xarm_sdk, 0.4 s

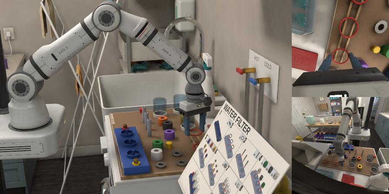R 684 -56 48, 0 0 -100, -89 -46 0, 57. Base. Camera 450 -1549 708, 3 94 -33, 100 -5 -3
arm.set_servo_cartesian([684.0, -55.9, 47.8, 179.9, 0.2, -62.9])
arm.set_gripper_position(442)
base.move(0.0, 0.0, 0.0)

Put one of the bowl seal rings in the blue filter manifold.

arm.set_servo_cartesian([623.2, -55.9, 111.9, 180.1, 0.1, -54.9])
arm.set_gripper_position(369)
base.move(0.1, 0.0, 0.0)
